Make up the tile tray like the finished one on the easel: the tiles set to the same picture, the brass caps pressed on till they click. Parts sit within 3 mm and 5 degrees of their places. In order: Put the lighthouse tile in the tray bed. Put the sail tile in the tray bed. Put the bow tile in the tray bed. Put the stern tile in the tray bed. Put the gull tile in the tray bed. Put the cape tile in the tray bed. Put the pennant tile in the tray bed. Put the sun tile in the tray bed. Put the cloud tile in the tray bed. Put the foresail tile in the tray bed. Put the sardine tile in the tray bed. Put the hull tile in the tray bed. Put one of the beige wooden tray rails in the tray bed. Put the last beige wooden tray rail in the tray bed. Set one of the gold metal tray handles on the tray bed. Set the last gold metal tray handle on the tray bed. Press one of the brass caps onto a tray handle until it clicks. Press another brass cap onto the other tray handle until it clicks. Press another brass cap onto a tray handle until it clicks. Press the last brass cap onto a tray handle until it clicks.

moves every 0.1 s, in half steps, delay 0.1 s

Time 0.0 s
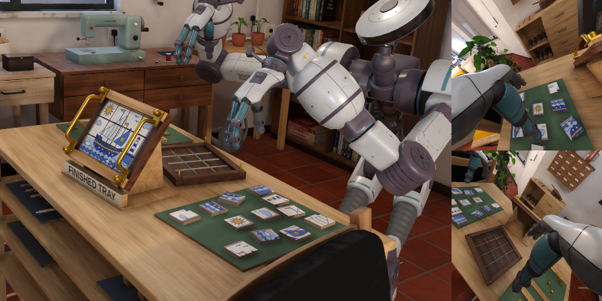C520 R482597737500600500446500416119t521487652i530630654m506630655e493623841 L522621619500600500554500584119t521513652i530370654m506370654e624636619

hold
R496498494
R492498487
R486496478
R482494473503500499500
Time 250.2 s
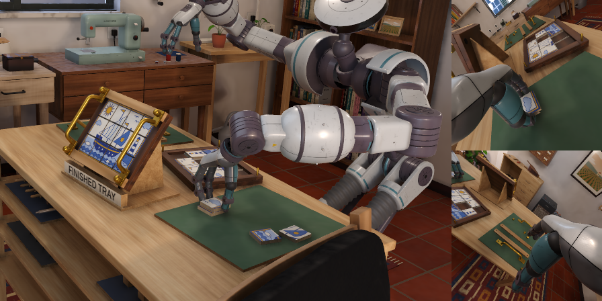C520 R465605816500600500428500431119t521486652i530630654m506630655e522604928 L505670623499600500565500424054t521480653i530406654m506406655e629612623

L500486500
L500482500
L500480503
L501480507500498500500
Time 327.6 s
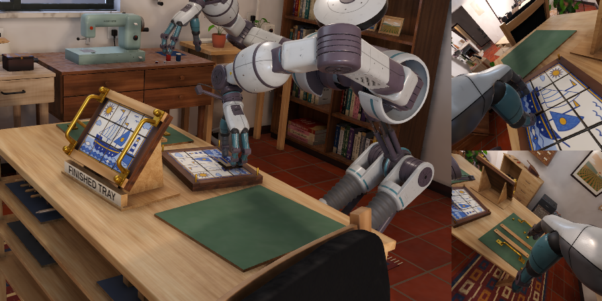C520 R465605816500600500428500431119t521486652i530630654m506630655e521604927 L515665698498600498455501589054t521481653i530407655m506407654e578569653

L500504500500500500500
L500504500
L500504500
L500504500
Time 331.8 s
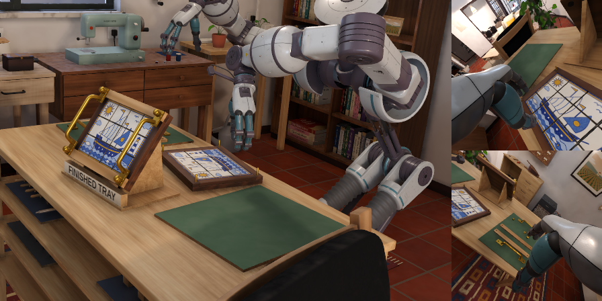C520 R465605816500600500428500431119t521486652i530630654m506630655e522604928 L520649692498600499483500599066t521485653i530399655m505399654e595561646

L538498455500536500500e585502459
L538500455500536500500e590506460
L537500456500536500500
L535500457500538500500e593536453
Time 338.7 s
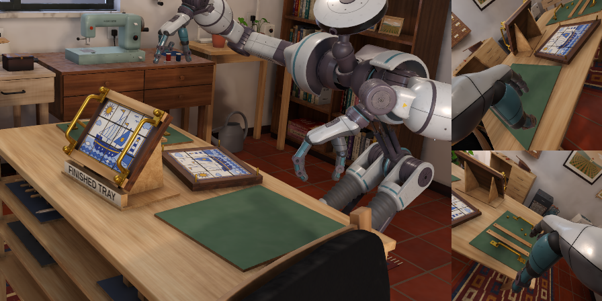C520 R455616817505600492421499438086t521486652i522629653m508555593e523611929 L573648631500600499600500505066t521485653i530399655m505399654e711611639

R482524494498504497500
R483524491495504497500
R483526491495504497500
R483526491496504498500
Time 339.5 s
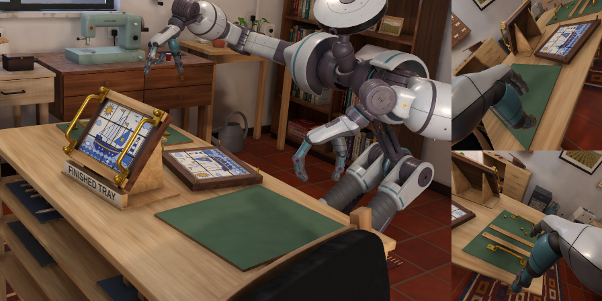C520 R447627812510598485418500443085t521486652i522629653m508555593e521609928 L573648631500600499600500505066t521485653i530399655m505399654e711611638

R484528480498502497500e492474493 Le499508498
R484526477496502498500e463594468
R483526475e480520485 Le499506498
R482522471496502498500
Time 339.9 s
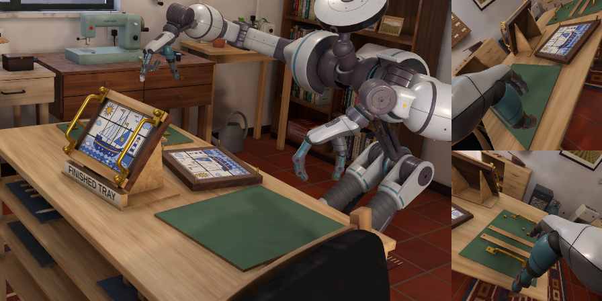C520 R444633809512598485417501444086t521486652i522629653m508555593e520606926 L573648631500600499600500505066t521485653i530399655m505399654e710613638

R477526457
R472564448496502495500
R467566435
R463572427
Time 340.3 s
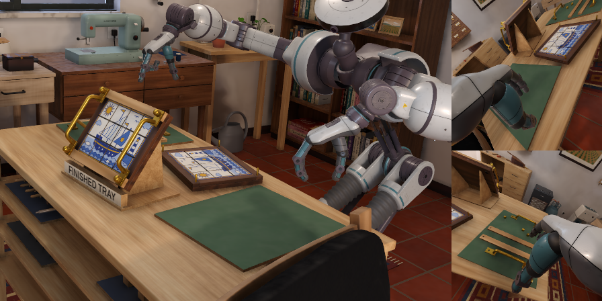C520 R443633807511598485417500444085t521486652i522629653m508555593e518605925 L573648631500600499600500505066t521485653i530399655m505399654e710612638

R466576420493500495500
R466578415
R467578412
R468576413496500495500 L499500498
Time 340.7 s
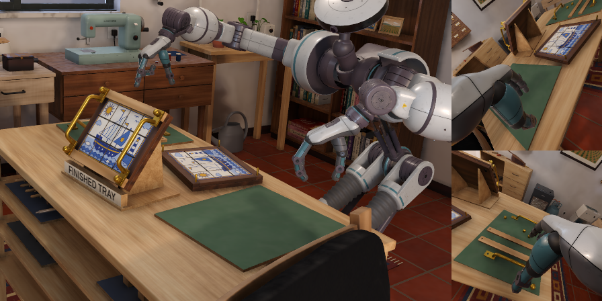C520 R441636802511598485417501444085t521486652i522629653m508555593e515606922 L573648631500600499600500505066t521485653i530399655m505399654e710612638

R473570420498500497500
R477558432499498498500
R485536451501498502500e468482469
R491516469502500503500
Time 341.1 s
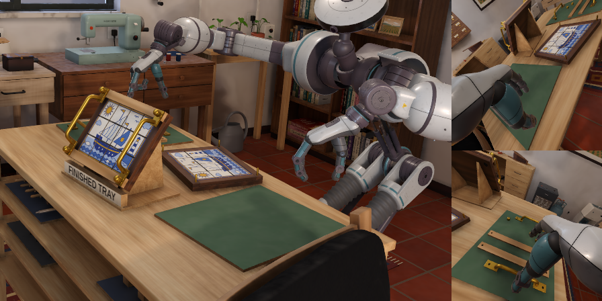C520 R436647789514598484418502443085t521486652i522629653m508555593e505612913 L573649631500600499600500505066t521485653i530399655m505399654e710612638

R492510473504500505500
R491514472
R489516476502500503500
R490514477502500503500
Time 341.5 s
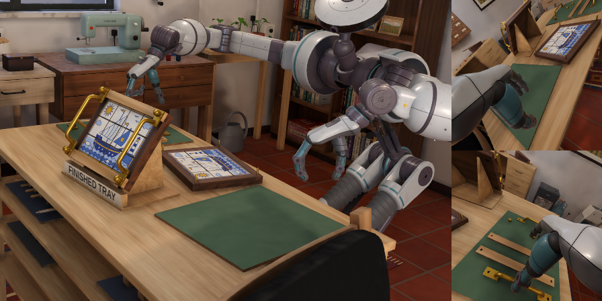C520 R434651782512598486418502443085t521486652i522629653m508555593e500608907 L573648631500600499600500505066t521485653i530399655m505399654e710612638

R491512479505498503500
R491510482505498503500e479578470
R489508483504500505500e482572474
R487510487504502505500e486546478
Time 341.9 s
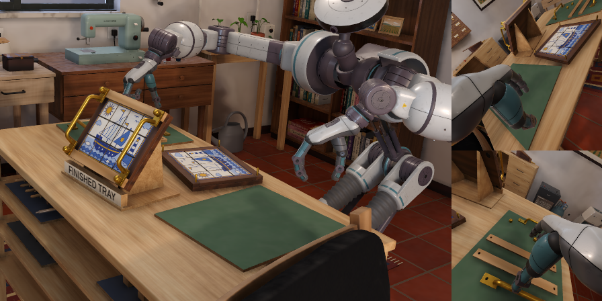C520 R432653778510599489418502442085t521486652i522629653m508555593e497610904 L573648631500600499600500505066t521485653i530399655m505399654e710612638

R485508487504500505500e486510483
R490510487505500503500e488488484 Le500500500
R491504489505500503500e490480487
R491502492504500505500e493478491
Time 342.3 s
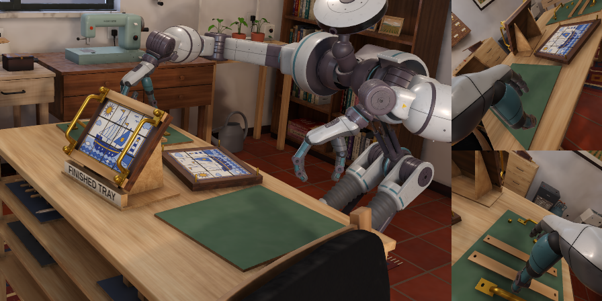C520 R429655776508599492418502443085t521486652i522629653m508555593e494615900 L573649631500600499600500505066t521485653i530399655m505399654e710613638

R491506495504500505500e493484491 Le500498500
R491502495504500505500e493482488
R491502495505500503500e493482488
R492504496e495484494
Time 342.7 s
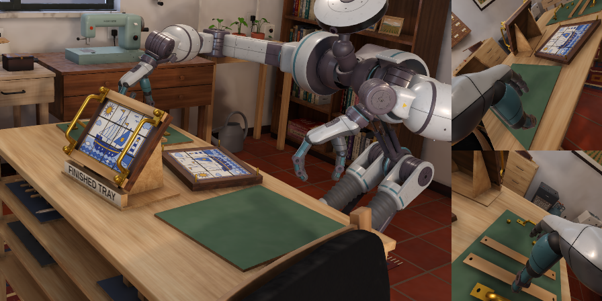C520 R427656774504600496418501442085t521486652i522629653m508555593e492610897 L573648631500600499600500505066t521485653i530399655m505399654e710611638

R490502497502500503500e496484495
R492504499502500503500e499488498
R493498498502500503500e497486492
R496502501502502503500e497490492
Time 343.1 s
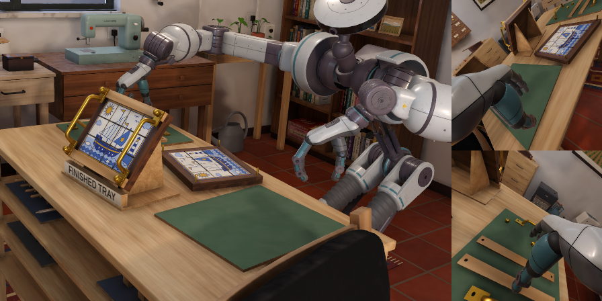C520 R425656774502600498418501443085t521486652i522629653m508555593e491606896 L573648631500600499600500505066t521485653i530399655m505399654e710612638

R496502501502500503500e499492498
R496502501e499492498
R496498498501500502500
R496496498
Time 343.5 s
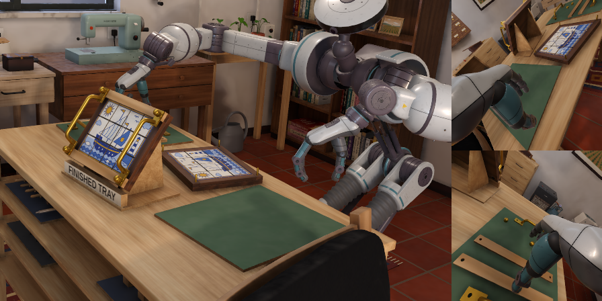C520 R424657774501600499418500443085t521486652i522629653m508555593e491605895 L573649631500600499600500505066t521485653i530399655m505399654e710613638

hold
R498502501
hold
hold
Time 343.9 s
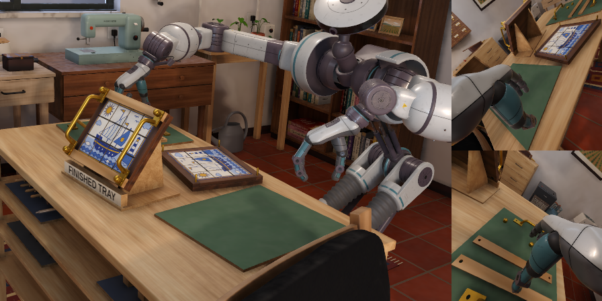C520 R424657774500600499418500443085t521486652i522629653m508555593e491605895 L573648631500600499600500505066t521485653i530399655m505399654e710613638

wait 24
R500500503
R499500506501502502500 L494500502500502500500 B500500501
R498500514 L489500506 B500500504
R499500521500502500500 L483500508500502500500 B500500507
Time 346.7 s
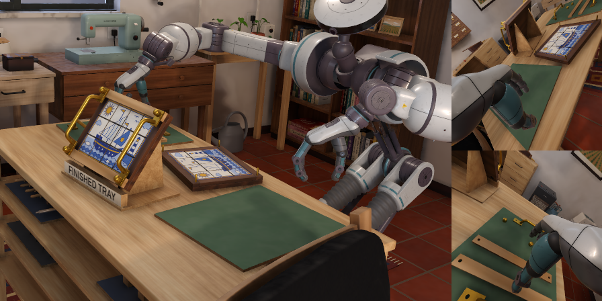C520 R423657774500600500418500443085t521486652i522629653m508555593e491605895 L572648631500600499600500504066t521485653i530399655m505399654e710612638

R498500530500504500500 L477500510500504500500 B500500510
R496500538500506500500 L471500512500506500500 B500500513
R495500546502506499500 L465500514500506500500 B500500516
R495500554502506499500 L460500517500506500500 B500500517
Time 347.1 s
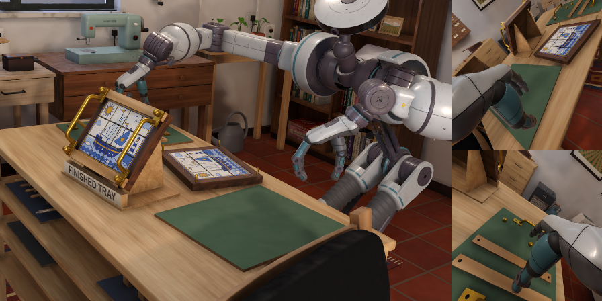C520 R423657774499600500418499443085t521486652i522629653m508555593e491605896 L572648631500600499600500504066t521485653i530399655m505399654e710610638

R493500559500508500500 L455500520500508500500 B500500519
R493500563500510500500 L452500522500508500500 B500500521
R494500567500508500500 L450500522501508502500 B500500522
R494500568500508500500 L448500522501510502500 B500500523
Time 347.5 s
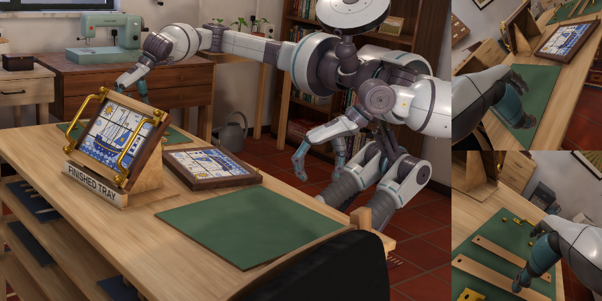C520 R423656774500600500418500443085t521486652i522629653m508555593e491606895 L572648631501600500600499505066t521485653i530399655m505399654e711606637

R494500570500510500500 L447500524500510500500 B500500523
R493500570502510499500 L446500523500510500500e452476478 B500500523
R494500569502508499500e531514542 L449500523498508501500 B500500522
R495500565500508500500 L450498521498508501500e454482480 B500500522
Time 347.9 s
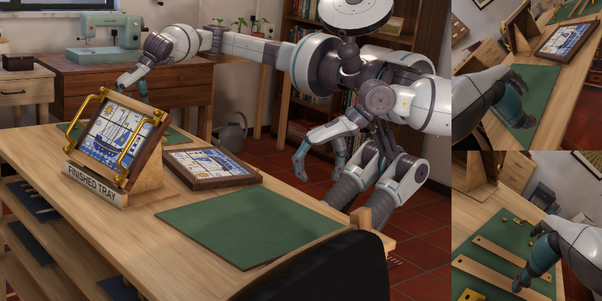C520 R423657774500600500418500443085t521486652i522629653m508555593e492607895 L572649631501600500600499504066t521485653i530399655m505399654e711603636

R495500562500508500500 L454500520500508500500e456484481 B500500521
R493498556500508500500 L456498518501508502500e458480484 B500500520
R494504552500508500500 L461504517500506500500 B500500517
R495500545500506500500 L465498515500506500500 B500500515
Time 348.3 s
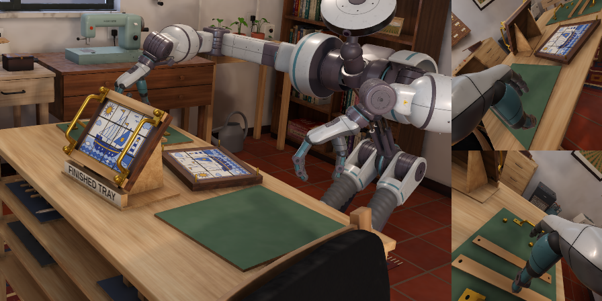C520 R423657774500600500418500443085t521486652i522629653m508555593e492609894 L573649631500600500600500505066t521485653i530399655m505399654e712599636

R495498537500504500500 L471498513500506500500 B500500513
R498500529502504499500 L478500510 B500500510
R499500522 L485502505501502502500 B500500507
R498500512500502500500 L490502502 B500500504
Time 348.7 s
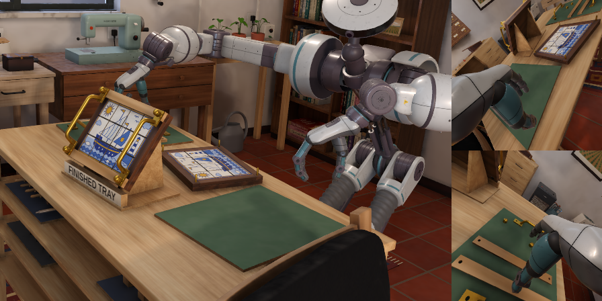C520 R424657773500600500418500443085t521486652i522629653m508555593e493611893 L573648631500600499600500505066t521485653i530399655m505399654e712597637

L496500502
hold
R500500500
hold
hold
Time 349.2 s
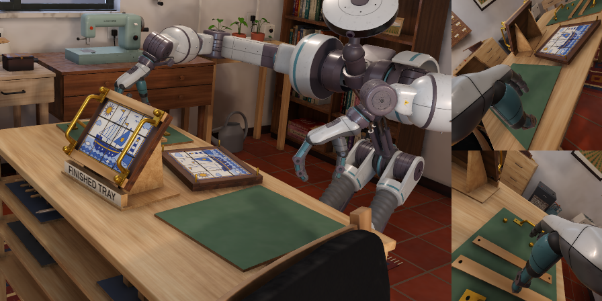C520 R423657773500600500418500443085t521486652i522629653m508555593e493611893 L573648631500600500600500505066t521485653i530399655m505399654e713597637

hold
E488500
E461500
E428500
E403500
E396500
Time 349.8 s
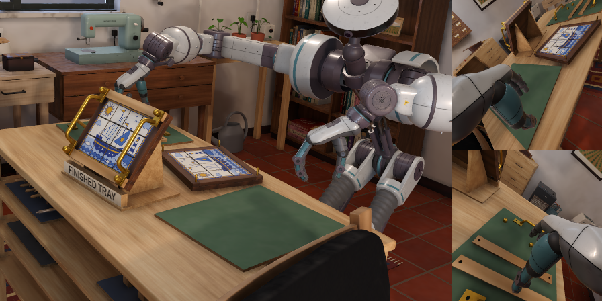C520 R423657773500600500418500443085t521486652i522629653m508555593e493611893 L573648631500600500600500505066t521485653i530399655m505399654e713597637

E411500
E442500
hold
hold
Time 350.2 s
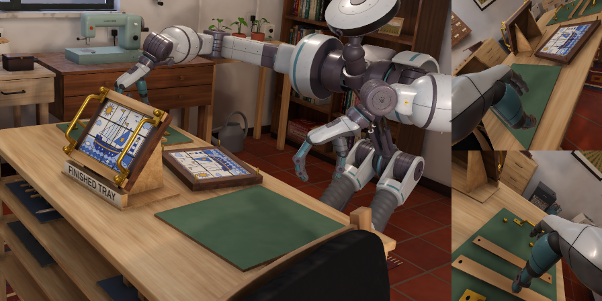C520 R423657773500600500418500443085t521486652i522629653m508555593e493611893 L573648631500600500600500505066t521485653i530399655m505399654e713597637

hold
hold
hold
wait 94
R500502500t500503501i500489502
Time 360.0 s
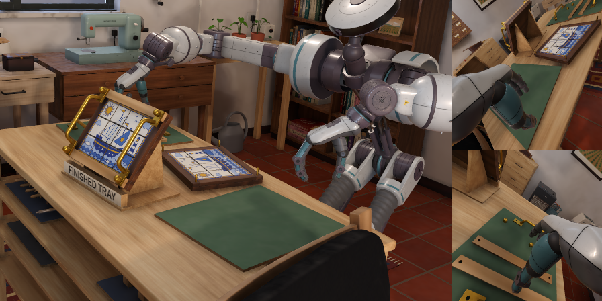C520 R423657773500600500418500443085t521486652i522629653m508555593e493611893 L573648631500600500600500505066t521485653i530399655m505399654e713597637

R500506500t500507501i500486502
R500508500t500509501i500486501
R499508502t500510500i500489500
R499512502t500510500i500490500
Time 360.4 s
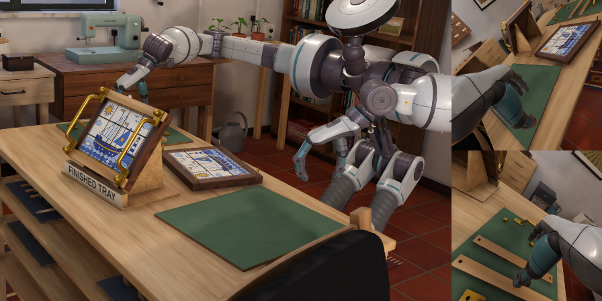C520 R423658773500600500418500443066t522496653i522612654m508555593e493611893 L573648631500600500600500505066t521485653i530399655m505399654e713597637

R500516503t500510500i500489496
R500518503t500510500i501489490
R499520502t500510499i502490485
R500520500t500510494i502492486
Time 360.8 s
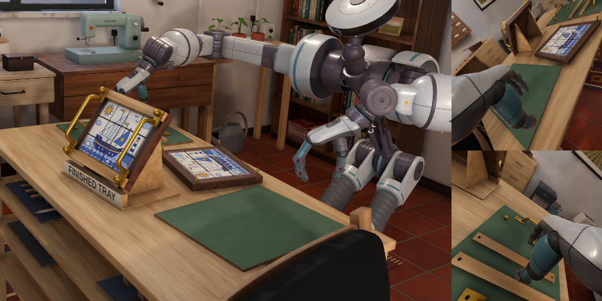C520 R423662774500600500418500443045t522509653i523596644m508555593e493612894 L573648631500600500600500505066t521485653i530399655m505399654e713597637

R502520501t502511485i502492491
R502518501t502511482i501497497
R500518503t501509487i500497499
R499514502t500504494i500498500
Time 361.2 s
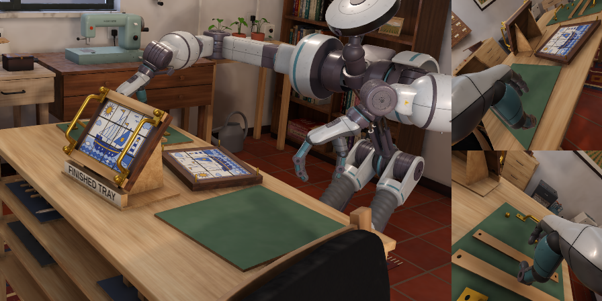C520 R424666774500600500418500443027t524524635i525589635m508555593e494612894 L573648631500600500600500505066t521485653i530399655m505399654e713597637

R499512502t500502498
R500510500
R500508500t500502500
R500506500t500501500
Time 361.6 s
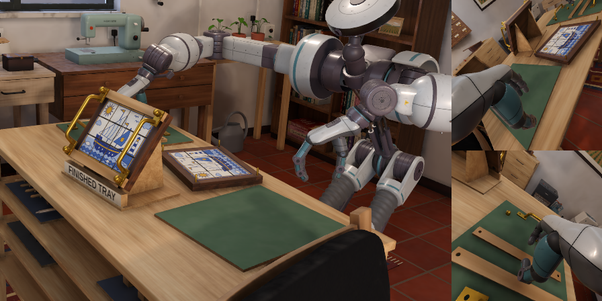C520 R423668774500600500418500443024t524527633i525587635m508555593e494612894 L573648631500600500600500505066t521485653i530399655m505399654e713597637

R500504500t500503500i500497499m500500498
Rt500502500i500501500m500500499
Ri500501500
Rm500500501
hold
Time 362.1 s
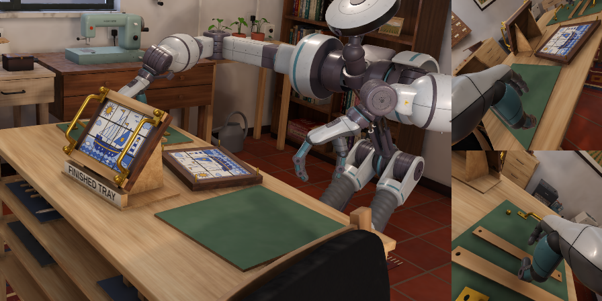C520 R423668774500600500418500443022t524529633i525588635m508555593e494612894 L573648631500600500600500505066t521485653i530399655m505399654e713597637

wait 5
R499506502
R496512502
R494516501
R496518499
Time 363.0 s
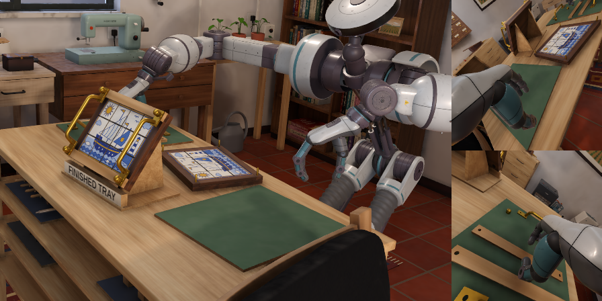C520 R423670774500600500418500443022t524529633i525588635m508555593e494612894 L573648631500600500600500505066t521485653i530399655m505399654e713597637

R498518499
R500518500
R500516500
R498514499
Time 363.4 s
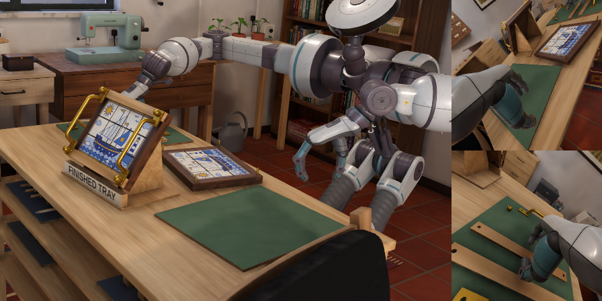C520 R423674774500600500418500443022t524529633i525588635m508555593e493613894 L573648631500600500600500505066t521485653i530399655m505399654e713597637

R498510496
R498506496
R495504497
R492502497
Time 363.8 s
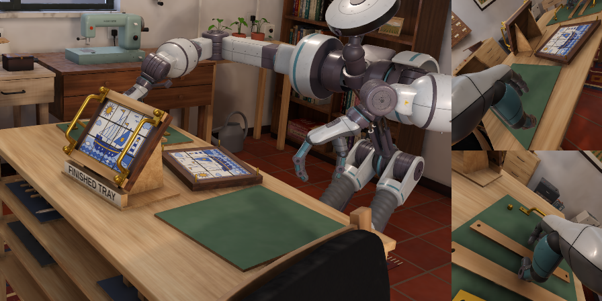C520 R422676774500600500418500443022t524529633i525588635m508555593e493613893 L573648631500600500600500505066t521485653i530399655m505399654e713597637

R493502495
R495504497
R497506498
hold
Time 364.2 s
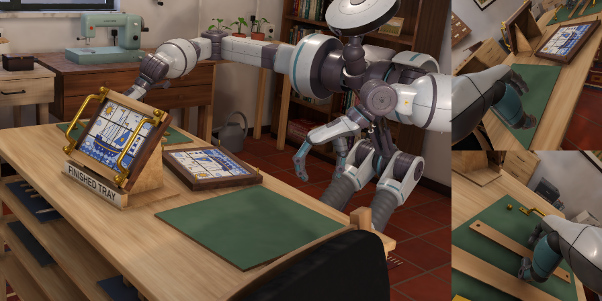C520 R421676773500600500418500443022t524529633i525588635m508555593e492612892 L573648631500600500600500505066t521485653i530399655m505399654e713597637

R500504500
R500504500
Rt501499500
hold
hold
hold
Rt500501500
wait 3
R500504500t499503500i500498501
R500506500t499505500i500496501
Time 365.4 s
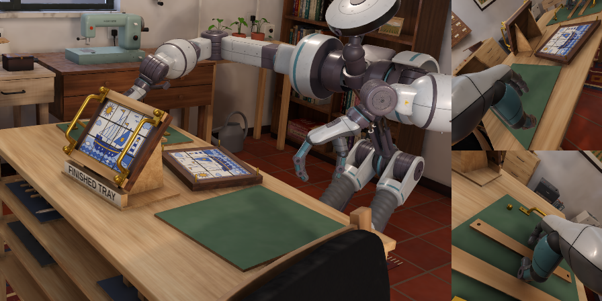C520 R421677773499600500418499443022t525529633i525587635m508555593e492612892 L573648631500600500600500505066t521485653i530399655m505399654e713597637

Ri501495501
Rt500503500
R502508501i501495500
Rt500502500i500495500
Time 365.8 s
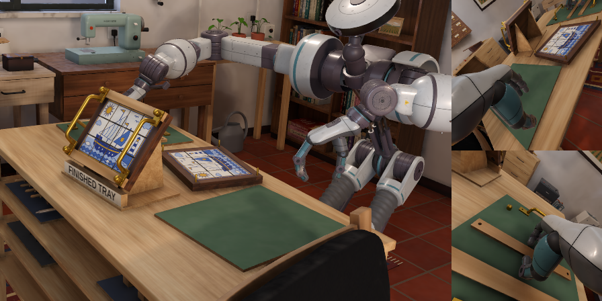C520 R420677773499600499418499443015t524534633i526584635m508555593e492612892 L573648631500600500600500505066t521485653i530399655m505399654e713597637

Rt501500500i500495500
Rt500497500i500495500
Ri501495500
Ri501495500
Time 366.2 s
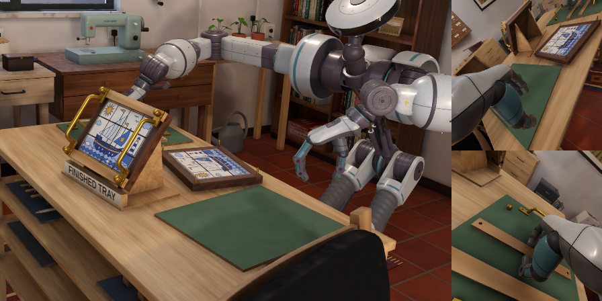C520 R420677773499600499418499443014t524533633i526580635m508555593e492612892 L573648631500600500600500505066t521485653i530399655m505399654e713597637

hold
R502506504i500496501
Ri500496501
Ri500495501
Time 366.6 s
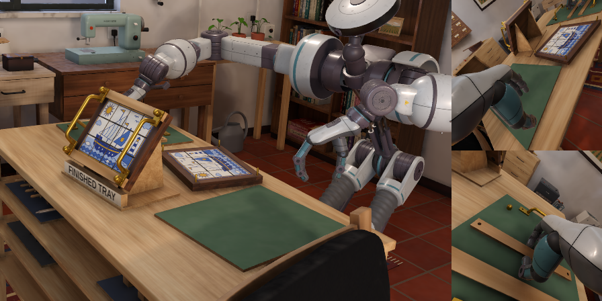C520 R420677773499600500418499443014t524531633i526577635m508555593e492612892 L573648631500600500600500505066t521485653i530399655m505399654e713597637

Rt500502499i500499499m500500499
Rt500504499i500498499m500499496
hold
R502504501t500503499m500500496
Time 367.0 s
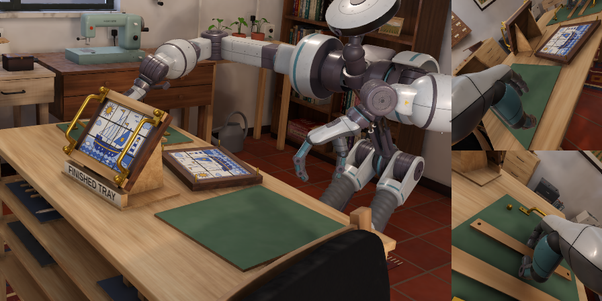C520 R420677773499600500418499443011t524534633i526576635m508554590e492612892 L573648631500600500600500505066t521485653i530399655m505399654e713597637

Ri500497499m500500496
R500502500m500500496
Rm500500496
R500500500
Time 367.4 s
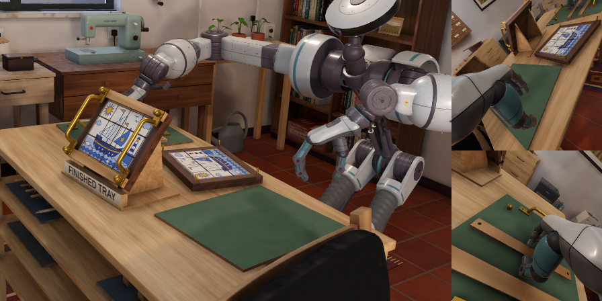C520 R421677773500600500418500443010t524534633i526576635m508554585e492612892 L573648631500600500600500505066t521485653i530399655m505399654e713597637

R500496500m500500497
R500494500
R500492500i501496499m500501498
R500492500
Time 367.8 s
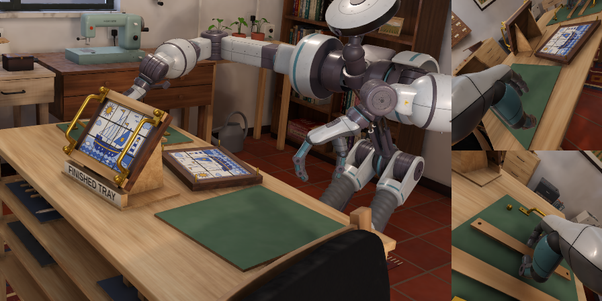C520 R421676773500600500418500443011t524534633i526577635m508554582e492612892 L573648631500600500600500505066t521485653i530399655m505399654e713597637

R500492500
hold
hold
R500498500
hold
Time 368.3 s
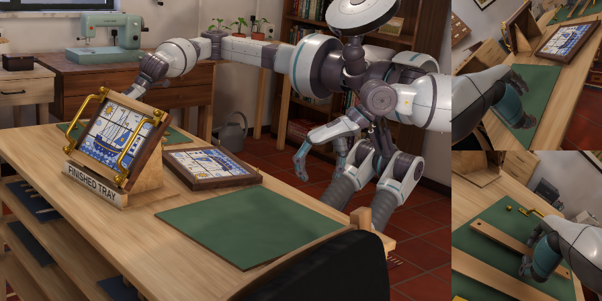C520 R421675773500600500418500443011t524534633i527576635m508555581e492612892 L573648631500600500600500505066t521485653i530399655m505399654e713597637

hold
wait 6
R500496500
R501490498
R501484498
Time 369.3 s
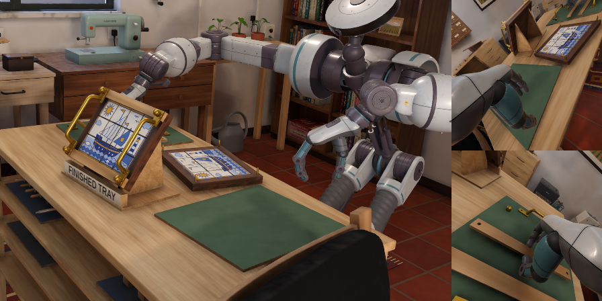C520 R421674773500600500418500443011t524534633i527576635m508555581e492612892 L573648631500600500600500505066t521485653i530399655m505399654e713597637

R500482500
R499478502
R500474500
R501470496
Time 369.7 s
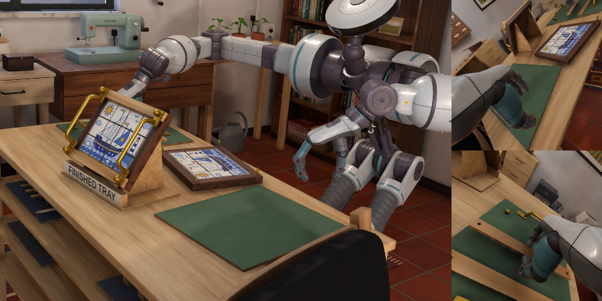C520 R421669773500600500418500443011t524534633i527576635m508555581e492612892 L573648631500600500600500505066t521485653i530399655m505399654e713597637

R504470491
R509476484
R513482478500502500500
R518490471
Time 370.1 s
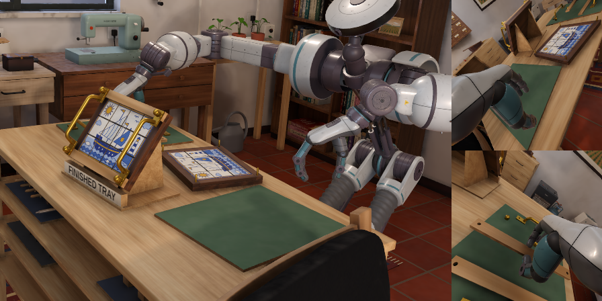C520 R422665770500600500418500443011t524534633i527576635m508555581e491611891 L573648631500600500600500505066t521485653i530399655m505399654e713597637

R524496466500502500500
R527500458
R529500452500502500500
R532500447500504500500
